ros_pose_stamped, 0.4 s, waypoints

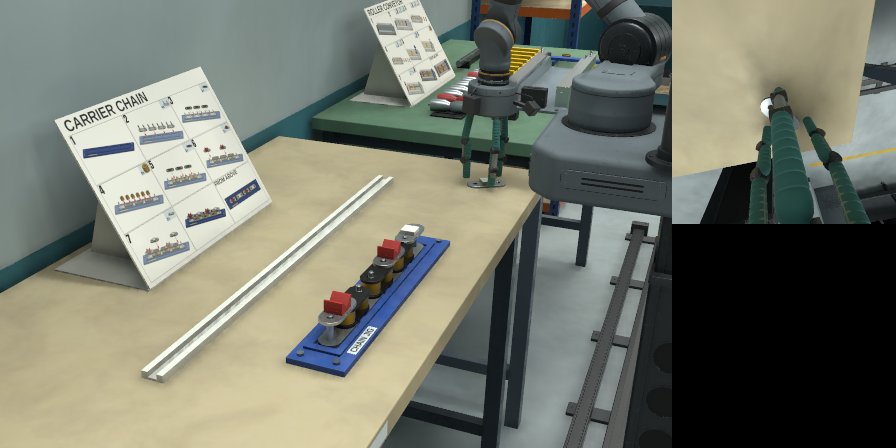R 320 -236 872, 1 -1 -100, 53 -85 1, 66. Base. Camera -81 1454 1471, 37 -84 -39, -91 -41 0
pose: {position: {x: 0.3196, y: -0.2359, z: 0.8721}, orientation: {x: 0.961, y: 0.276, z: 0.005, w: 0.005}}
gripper: {position: 0.0658}
base: {forward: 0.0000, left: 0.0000, turn_left: 0.000}

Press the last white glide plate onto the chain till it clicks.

pose: {position: {x: 0.3194, y: -0.2361, z: 0.8648}, orientation: {x: 0.961, y: 0.276, z: 0.006, w: 0.005}}
base: {forward: 0.0000, left: 0.0001, turn_left: 0.000}
